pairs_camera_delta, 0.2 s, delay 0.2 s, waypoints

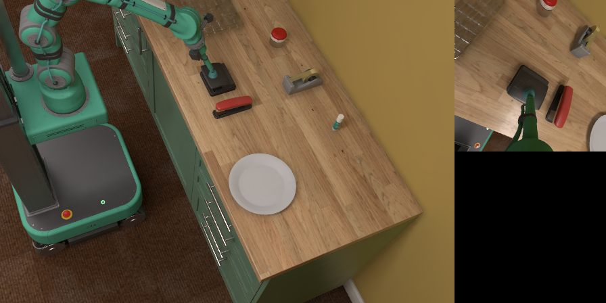R -43 -275 1919, 29 43 85, 88 24 -42, 40. Camera 2485, 10 -49 -87

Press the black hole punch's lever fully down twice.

position x=-1 y=-29 z=-50 rotation rx=-0.2 ry=+0.2 rz=+0.1
